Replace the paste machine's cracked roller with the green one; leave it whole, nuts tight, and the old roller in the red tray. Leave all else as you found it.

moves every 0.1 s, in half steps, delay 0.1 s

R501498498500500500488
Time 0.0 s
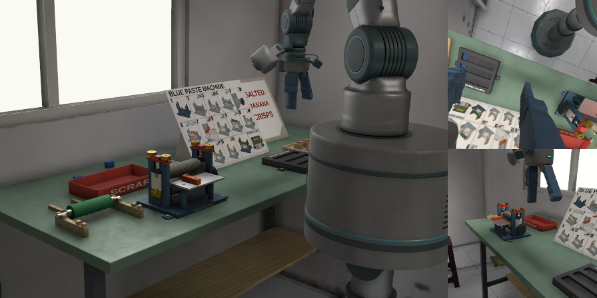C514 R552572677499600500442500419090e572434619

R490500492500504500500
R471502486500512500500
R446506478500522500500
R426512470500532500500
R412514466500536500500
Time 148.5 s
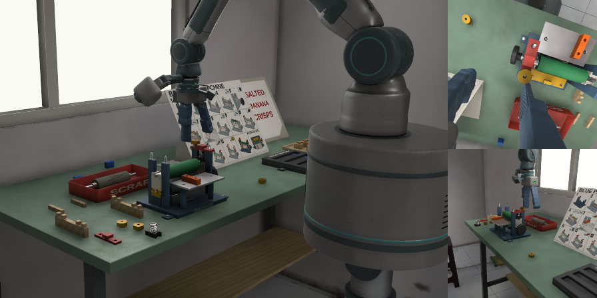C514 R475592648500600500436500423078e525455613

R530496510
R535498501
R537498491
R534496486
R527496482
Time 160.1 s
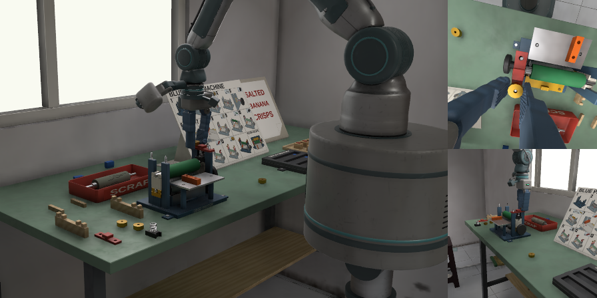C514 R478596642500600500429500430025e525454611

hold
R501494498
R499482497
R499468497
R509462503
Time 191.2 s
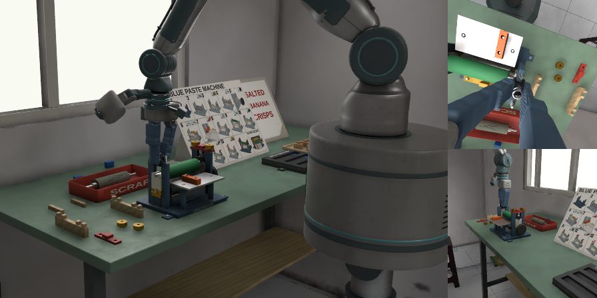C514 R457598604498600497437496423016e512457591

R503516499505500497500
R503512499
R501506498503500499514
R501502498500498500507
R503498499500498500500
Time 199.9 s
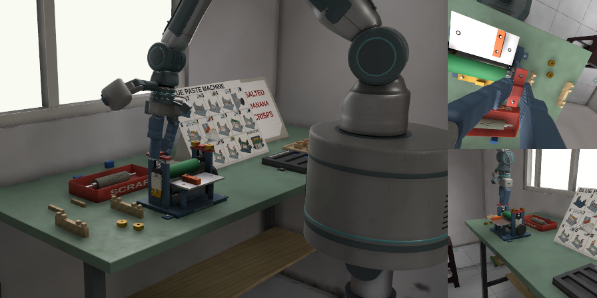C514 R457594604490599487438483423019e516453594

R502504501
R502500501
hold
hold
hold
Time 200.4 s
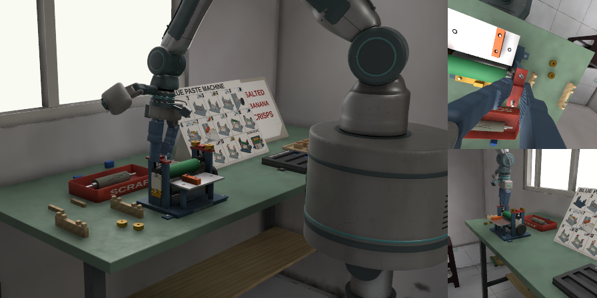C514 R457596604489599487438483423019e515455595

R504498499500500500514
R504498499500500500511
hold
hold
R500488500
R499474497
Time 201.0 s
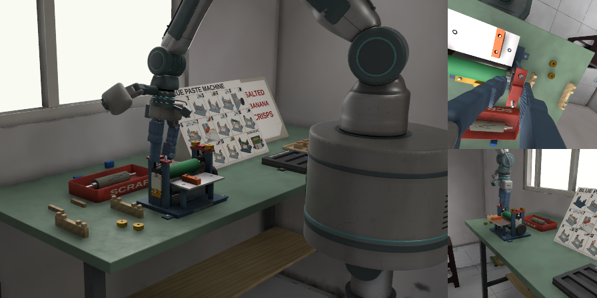C514 R457596604490599487438484423030e515455595

R496460492
R494454485
R487460475
R476472460501500498500
R468496445501500498507
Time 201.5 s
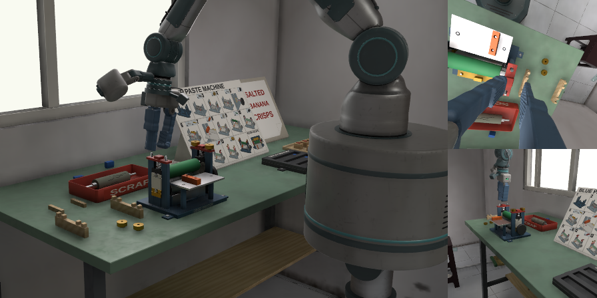C514 R454587600489599487438484423030e519450591

R464522433503500499500
R462544430503500499500
R464558433
R467570440502500501500
R473578449502500501500
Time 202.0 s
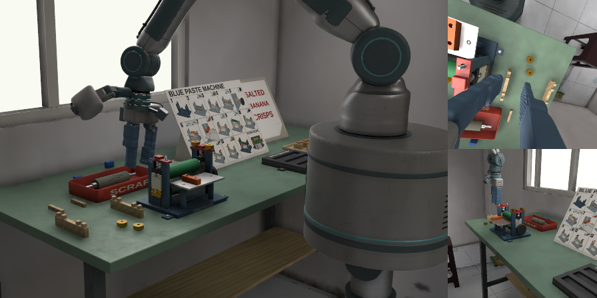C514 R444597583492599489438486423037e510457582

R475580456502500501500
R479580461
R485570470502500501500
R493554478
R496532488500500500500
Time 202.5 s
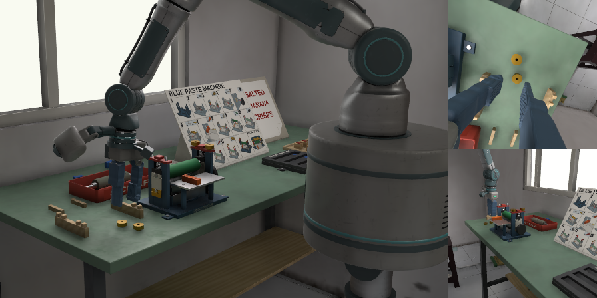C514 R438617573493599492437489423037e498474576

hold
hold
R502496501
hold
R502504501
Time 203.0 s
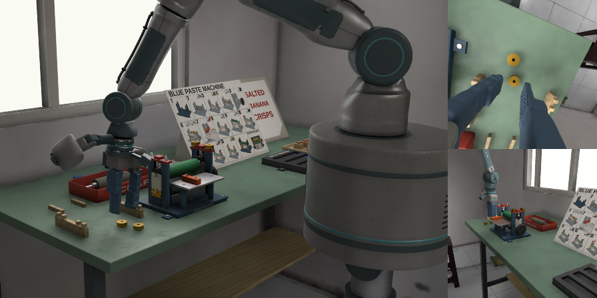C514 R437620572493599491437489423037e496478575

R502516501
R504530499
R504540499
R504536501
R505526504
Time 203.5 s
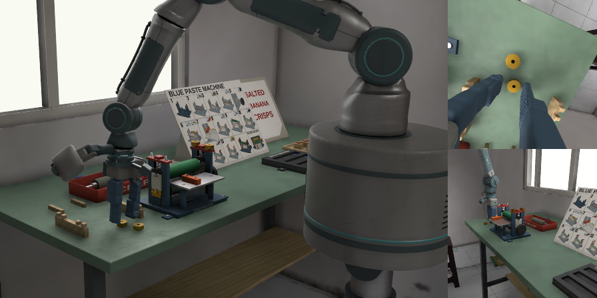C514 R437627572494599491437489423037e494483575

R505514504
R505506504
R504502501
hold
hold
hold
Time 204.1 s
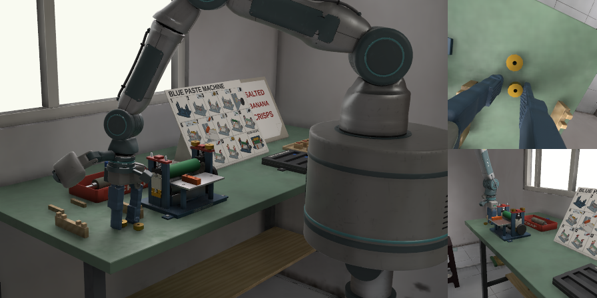C514 R438630573493599492437489423037e493486575

R504502501499500502494
hold
hold
hold
hold
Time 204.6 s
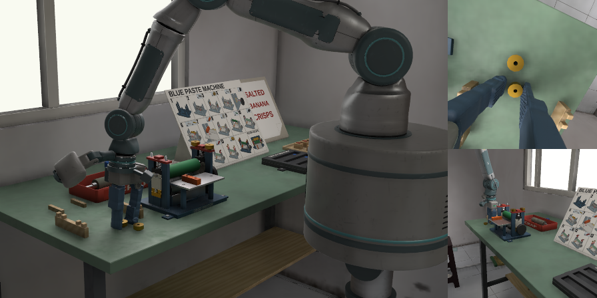C514 R438630573493599492438489423031e493486575

hold
R503502499500500500487
hold
hold
hold
hold
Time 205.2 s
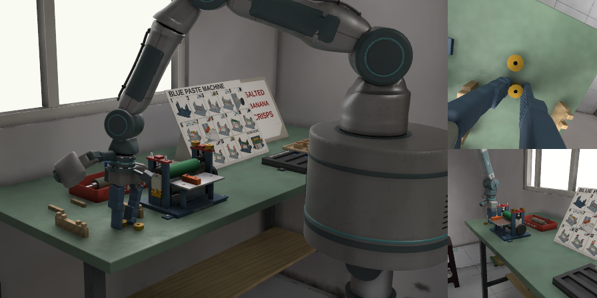C514 R438630573493599492438489423024e493486575

hold
R503500499
R503492499
R503480499
R504470501
R504470501
R502480501
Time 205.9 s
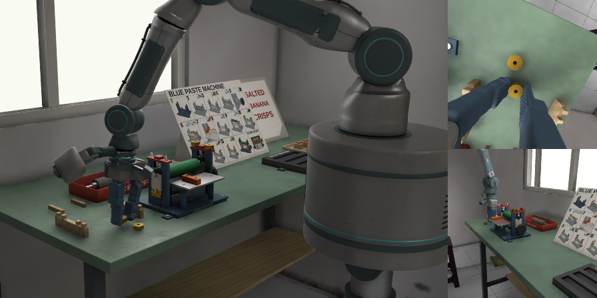C514 R438627573493599491438489423023e494483575

hold
hold
R504478508
R509458518
R514434534
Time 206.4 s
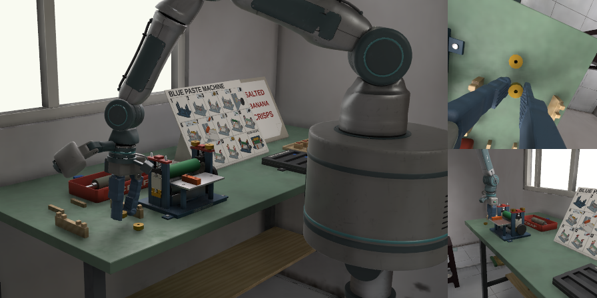C514 R438623574493599491438489423023e495481575

R520422547
R523410556
R526410561501502498500
R526412566
R526414566
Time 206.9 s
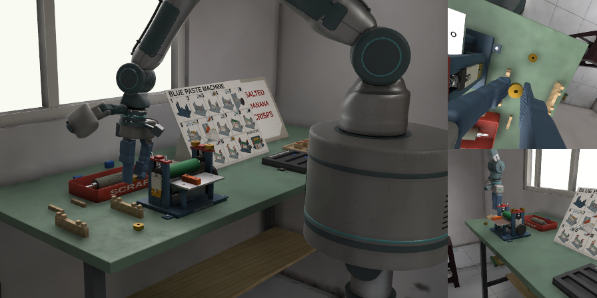C514 R443603587492599491437489423023e504465582

R529420571
R528432573
R527458568
R523482556
R517504537503500499500
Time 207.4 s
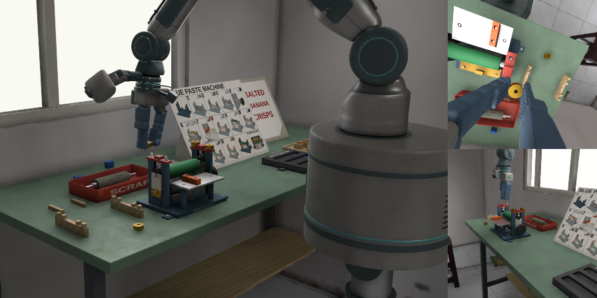C514 R450587604493599491437489423023e516453590

R510516520
R506516508
R503510503
hold
hold
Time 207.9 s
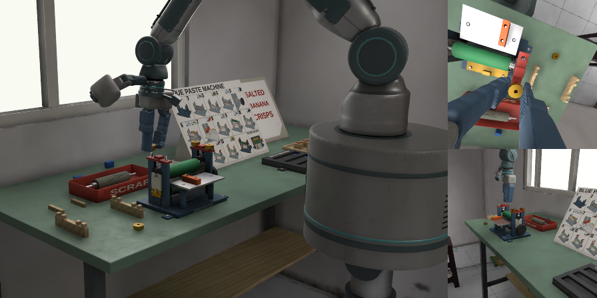C514 R452590608493599492437490423023e515454593

hold
R503500499
hold
R504502499
R504504499
R504508501
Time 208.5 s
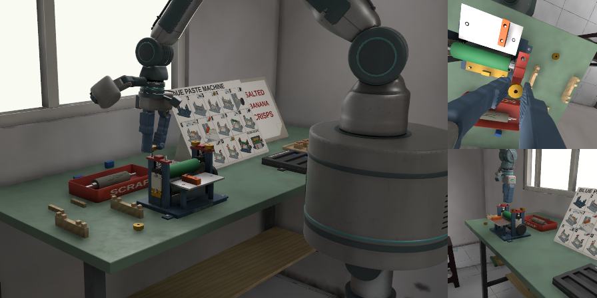C514 R452591608493599492437490423023e515455593

R502510501
R502510501
R503506499
hold
hold
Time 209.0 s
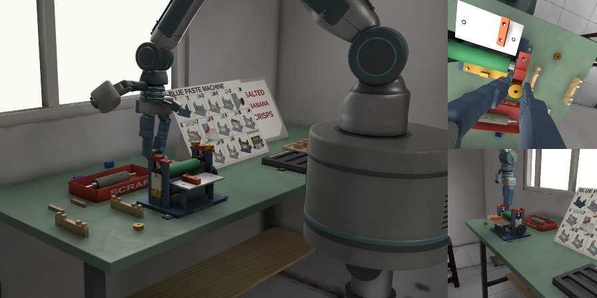C514 R452594608493599492437490423023e514456594

R502498501498500499514
R502498501498500499511
hold
hold
hold
hold
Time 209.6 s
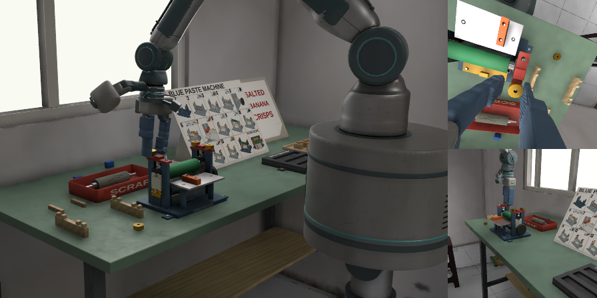C514 R451594608494599492437490423034e513457594

R504494499505500497540
R503488499514500490540
R496484505517500489540
R487490514511500493536
R484496522503500499500
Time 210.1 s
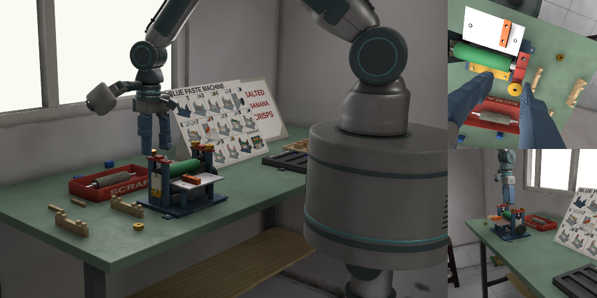C514 R451592608499600499437498423066e512457591

R487498527
R495498528
R507498530
R519498525
R527496520
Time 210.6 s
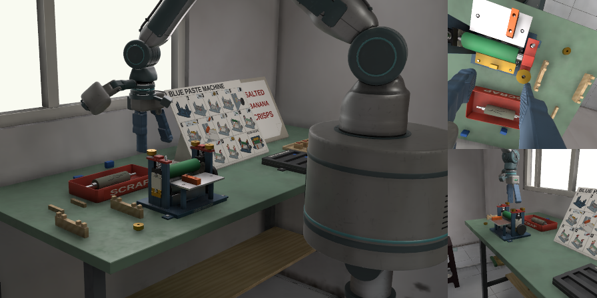C514 R448592614500600500437500423078e511459594

R530496512
R535498501
R536498493
R534496488
R529496484
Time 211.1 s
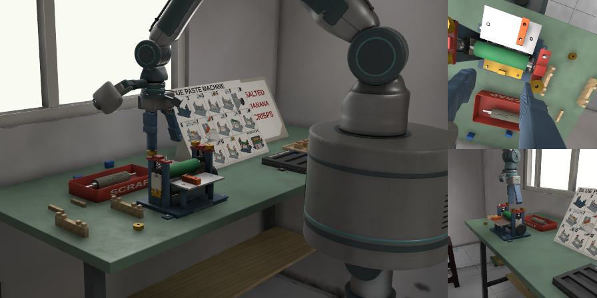C514 R455592617499600500437500423078e514456596

R525496477
R519496468
R512496464
R505496466
R498496470
